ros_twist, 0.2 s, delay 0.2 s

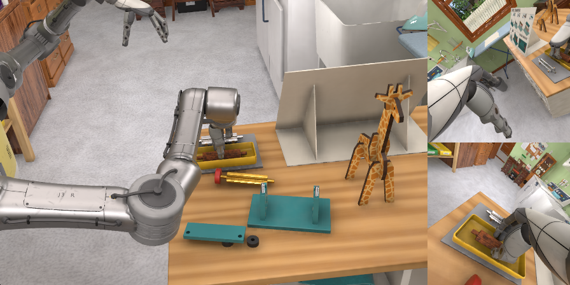R 648 129 42, 0 0 -100, 11 99 0, 24, tips 15 29 134, 25 70 136, 8 70 136, -11 47 60. L 490 464 266, 0 0 -100, -100 0 0, 104, tips 9 10 133, 25 -112 135, 6 -113 135, -11 -113 131. Camera 510 -903 758, 10 83 -55, 98 -17 -8

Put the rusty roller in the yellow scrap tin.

right_twist: {linear: {x: 0.000, y: 0.000, z: 0.000}, angular: {x: 0.00, y: 0.00, z: 0.00}}
right_gripper: {position: 0.032}
right_thumb: {thumb_x: 0.000, thumb_y: 0.000, thumb_z: 0.000}
right_index: {index_x: 0.000, index_y: 0.000, index_z: 0.000}
right_middle: {middle_x: -0.001, middle_y: 0.008, middle_z: -0.002}
right_ring: {ring_x: 0.000, ring_y: 0.000, ring_z: 0.000}
left_twist: {linear: {x: 0.000, y: 0.000, z: 0.000}, angular: {x: 0.00, y: 0.00, z: 0.00}}
left_gripper: {position: 0.104}
left_thumb: {thumb_x: 0.000, thumb_y: 0.000, thumb_z: 0.000}
left_index: {index_x: 0.000, index_y: 0.000, index_z: 0.000}
left_middle: {middle_x: 0.000, middle_y: 0.000, middle_z: 0.000}
left_ring: {ring_x: 0.000, ring_y: 0.000, ring_z: 0.000}
